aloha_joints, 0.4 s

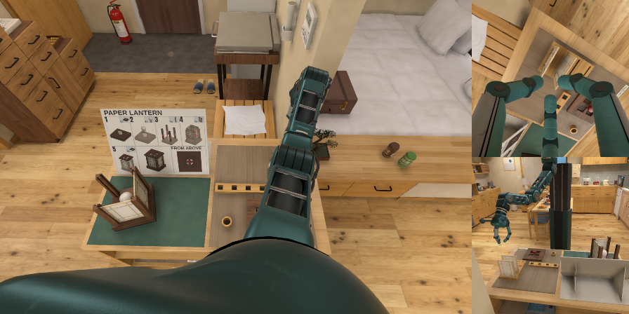R joints -4 54 51 8 -61 158, 729 39 301, 11 -10 -99, -93 -37 -7, 24, tips 0 -20 152, 18 10 152, -18 10 153. Torso joints 812. Base. Camera 96 28 913, 52 22 -83, 39 -92 0
[-0.067, 0.943, 0.884, 0.131, -1.061, 2.760, 0.16, 0.000, -0.020, 0.152, 0.018, 0.010, 0.152, -0.018, 0.010, 0.153, 0.812, 0.000, 0.000, 0.000]

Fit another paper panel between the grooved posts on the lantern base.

[-0.066, 0.946, 0.881, 0.131, -1.062, 2.760, 0.17, 0.000, -0.020, 0.153, 0.018, 0.010, 0.152, -0.018, 0.010, 0.153, 0.766, 0.000, 0.000, 0.000]
